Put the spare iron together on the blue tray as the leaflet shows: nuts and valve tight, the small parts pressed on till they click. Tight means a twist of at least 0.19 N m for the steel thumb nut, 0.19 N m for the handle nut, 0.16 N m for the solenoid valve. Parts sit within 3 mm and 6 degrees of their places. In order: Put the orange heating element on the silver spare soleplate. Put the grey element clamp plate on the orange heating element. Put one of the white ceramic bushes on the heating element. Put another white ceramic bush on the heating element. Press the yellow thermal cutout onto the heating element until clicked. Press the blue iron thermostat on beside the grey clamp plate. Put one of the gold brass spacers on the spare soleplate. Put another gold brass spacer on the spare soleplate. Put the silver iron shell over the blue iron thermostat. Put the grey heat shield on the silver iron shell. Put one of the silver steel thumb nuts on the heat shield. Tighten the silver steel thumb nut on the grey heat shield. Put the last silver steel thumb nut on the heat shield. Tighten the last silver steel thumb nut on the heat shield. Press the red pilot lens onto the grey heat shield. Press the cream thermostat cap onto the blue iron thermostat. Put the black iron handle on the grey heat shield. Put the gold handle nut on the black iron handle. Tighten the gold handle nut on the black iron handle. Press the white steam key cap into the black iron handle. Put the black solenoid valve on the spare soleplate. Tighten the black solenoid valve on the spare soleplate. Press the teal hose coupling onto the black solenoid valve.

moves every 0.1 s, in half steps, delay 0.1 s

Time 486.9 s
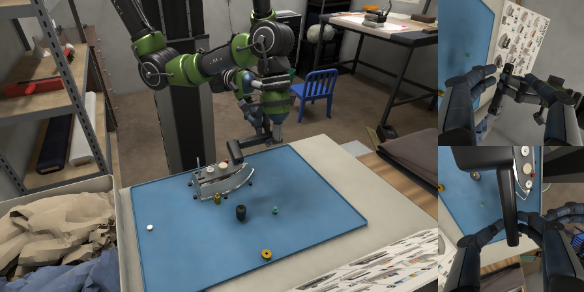C536 R525597385493597524475475593016t500483644i512516646m488516645e456565431 L525589404547540421529409470048t500533645i512468646m488467646e544569522

R546488504499490506500 L470488515497504494500
R547488516499488506500 L474494500497506492500
R546488524499488506500 L475500484497506492500
R541488530499488506500 L471508469497506490500
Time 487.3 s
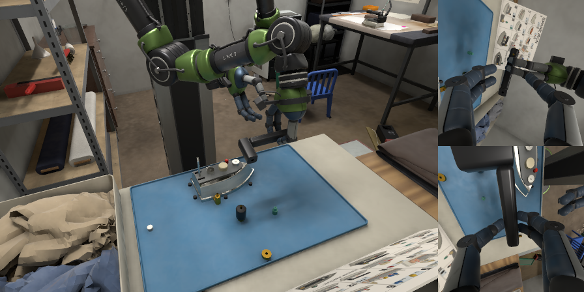C536 R535595386487596523469474591016t500483644i512516646m488516645e464561429 L520587405546537419524407471049t500534646i512468646m488467646e545570520

R535492529500490504500 L474514459497506490500
R528494527 L486516461497506492500
R518494520500496500500 L501516464499504494500
R509496513 L513514469
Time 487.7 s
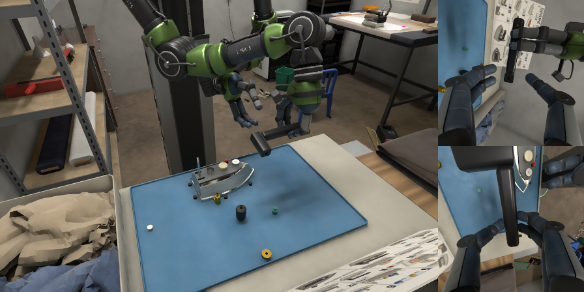C536 R540594391484596523465473590016t500483644i512516646m488516645e468559430 L517589399546533417518406472049t500534646i512468646m488467646e540572516

R503496506 L515512473500502498500
L510510479
L505508486
hold
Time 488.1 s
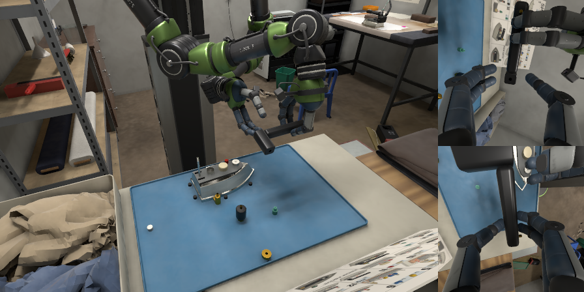C536 R541594392484596523465473590016t500483644i512516646m488516645e469558430 L520592394545533417517406472049t500534646i512468646m488467646e537572516

L500500498
hold
hold
R496498502500500502500
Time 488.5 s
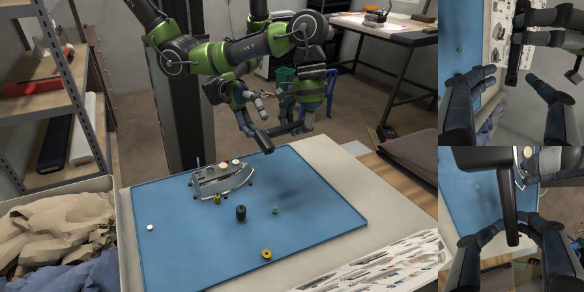C536 R541594392484596523465473590016t500483644i512516646m488516645e469558430 L520592393545533417517406472049t500534646i512468646m488467646e536572516

hold
hold
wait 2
L494498501
hold
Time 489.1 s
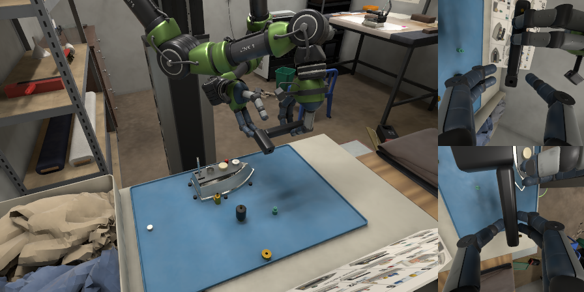C536 R541594392483596523465473590016t500483644i512516646m488516645e469558430 L520592393545533417517406472049t500534646i512468646m488467646e536572516

hold
hold
L498498498492510495500
L501500492487520491500
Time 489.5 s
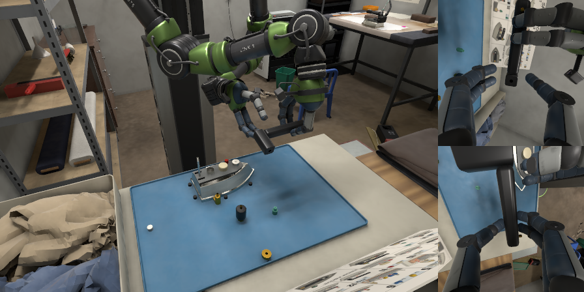C536 R541594391483596523465473590016t500483644i512516646m488516645e469558430 L520592393543530415515405474049t500534646i512468646m488467646e536572516

L505504484489518491500
L508506475
L509506471498504500500
L509508473
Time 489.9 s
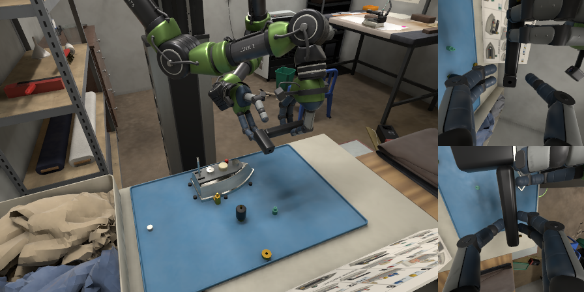C536 R541594392483596523465473590016t500483644i512516646m488516645e469558430 L522593389538526411511403476049t500534646i512468646m488467646e534572517

L506506482
L505502488
hold
hold
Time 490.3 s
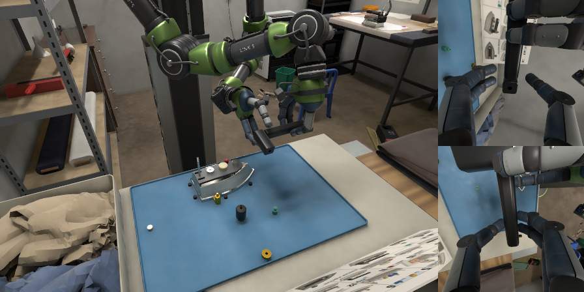C536 R541594391483596523465473590016t500483644i512516646m488516645e469558430 L523594386538526411511403476049t500534646i512468646m488467646e532573516

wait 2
Lt500491500i500508500m500508500
Lt500488500i500512500m500511500
Lt500488500i500512500m500511500
Lt500487500i500512500m500511500
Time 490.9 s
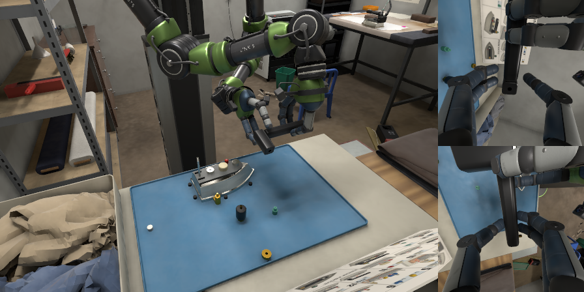C536 R541594392483596523465473590016t500483644i512516646m488516645e469558430 L523594386538526411511403476029t500523646i512478647m488476646e532573516

Lt500494500i500510500m500511500
Li500505500m500506500
Lt500494497i500504498m500502499
Lt500483493i500509496m500508496
